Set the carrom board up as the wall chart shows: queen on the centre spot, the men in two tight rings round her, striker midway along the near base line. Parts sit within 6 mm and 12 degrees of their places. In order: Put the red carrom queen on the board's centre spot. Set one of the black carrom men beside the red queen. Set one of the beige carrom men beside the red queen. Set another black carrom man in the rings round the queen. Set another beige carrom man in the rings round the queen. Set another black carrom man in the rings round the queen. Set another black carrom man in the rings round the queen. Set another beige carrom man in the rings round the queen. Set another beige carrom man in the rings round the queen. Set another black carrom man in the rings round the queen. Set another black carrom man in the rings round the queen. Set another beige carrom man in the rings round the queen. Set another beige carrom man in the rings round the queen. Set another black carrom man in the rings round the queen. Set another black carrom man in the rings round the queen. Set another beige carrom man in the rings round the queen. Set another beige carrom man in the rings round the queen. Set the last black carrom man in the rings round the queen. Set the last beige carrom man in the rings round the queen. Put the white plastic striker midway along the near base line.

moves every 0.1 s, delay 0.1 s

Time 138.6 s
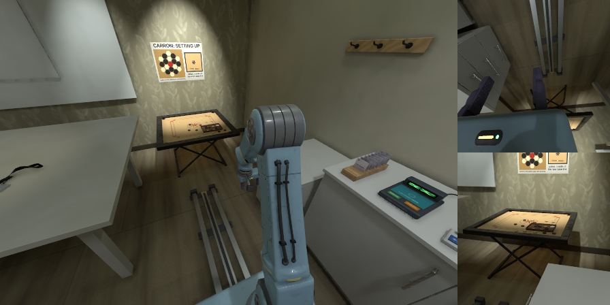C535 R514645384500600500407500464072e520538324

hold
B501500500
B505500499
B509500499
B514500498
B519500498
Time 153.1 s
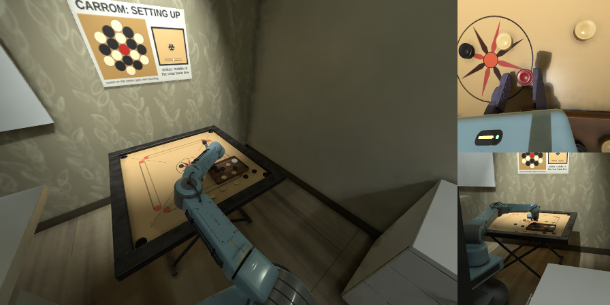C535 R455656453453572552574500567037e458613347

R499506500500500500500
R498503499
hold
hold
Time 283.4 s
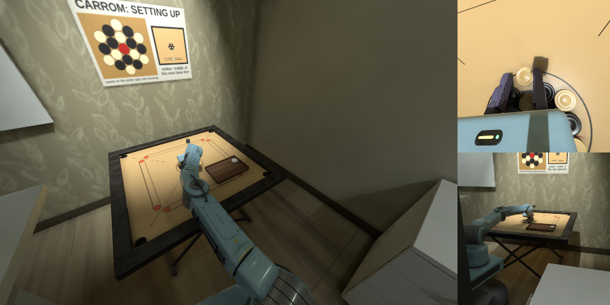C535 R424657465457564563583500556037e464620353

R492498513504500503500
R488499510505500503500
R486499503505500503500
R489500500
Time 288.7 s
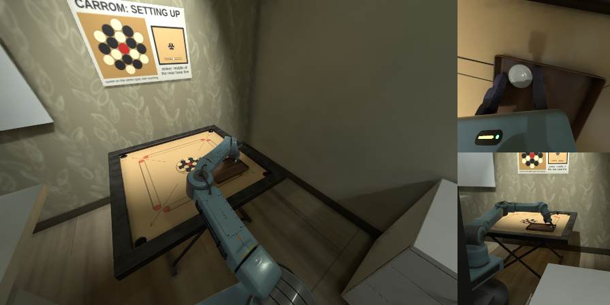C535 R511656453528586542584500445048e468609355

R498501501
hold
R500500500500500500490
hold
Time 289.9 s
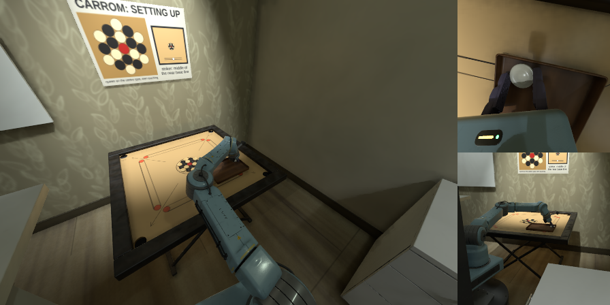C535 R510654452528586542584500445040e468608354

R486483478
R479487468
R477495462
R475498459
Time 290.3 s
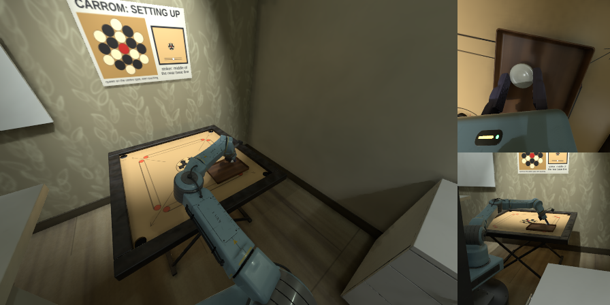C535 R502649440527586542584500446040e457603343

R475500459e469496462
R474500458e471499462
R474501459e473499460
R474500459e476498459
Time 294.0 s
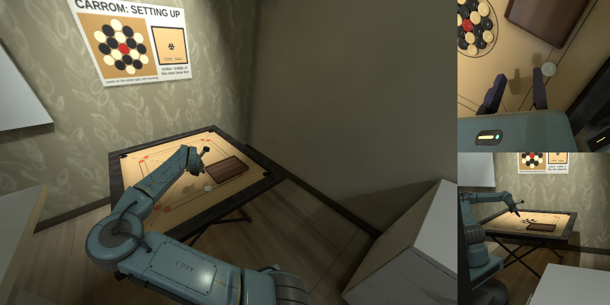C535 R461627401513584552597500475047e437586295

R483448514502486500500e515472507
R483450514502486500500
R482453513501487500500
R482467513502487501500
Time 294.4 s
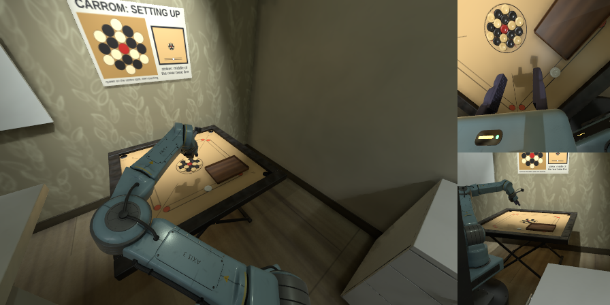C535 R453605407503583556600500495047e444574299

R483484513502487501500
R483495514502487500500
R483499513502487500500
R482501513502487500500
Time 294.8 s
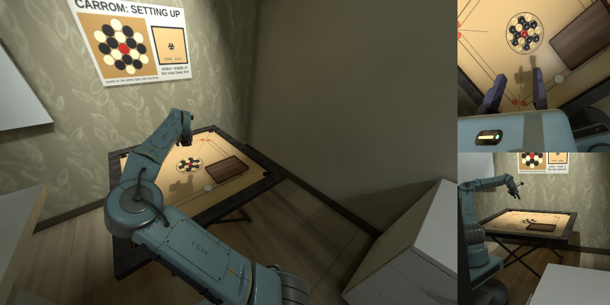C535 R446598413492582557599500515047e447571304

R482500513502486501500
R483500513501486501500
R484499512501487501500
R484500512502488501500
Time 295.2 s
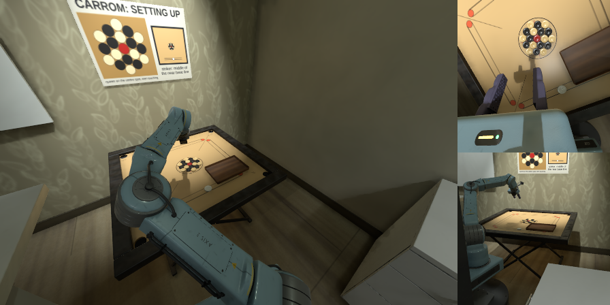C535 R438598418480580556594500535047e450570310

R485500511502488501500
R489500508501491501500
R493500505500495501500
R496500502500498500500
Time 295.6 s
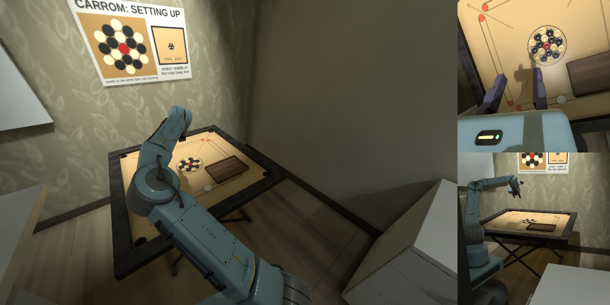C535 R433598422470579554588500548047e453570314

hold
hold
hold
hold
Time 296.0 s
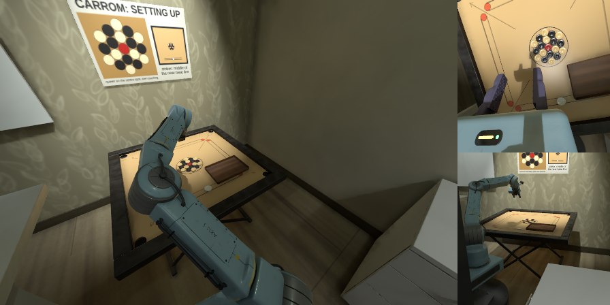C535 R432598423470579553587500549047e453570315

hold
hold
hold
hold
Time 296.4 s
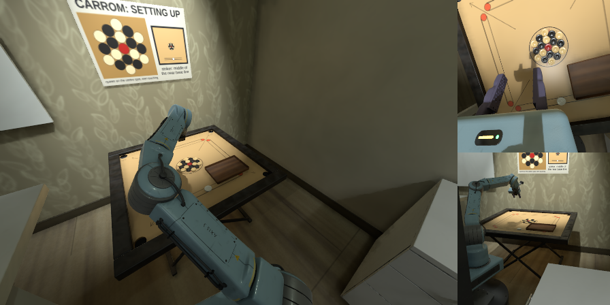C535 R432598422470579553587500549047e453570314

hold
hold
hold
hold
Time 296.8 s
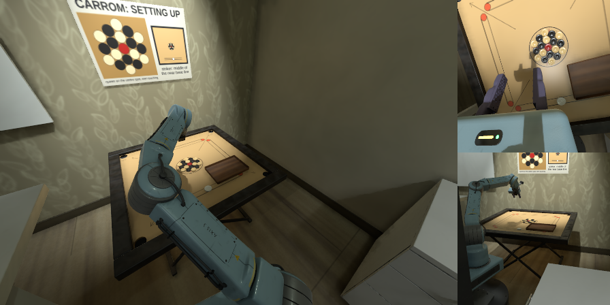C535 R432598422470579553587500549047e453570314

done
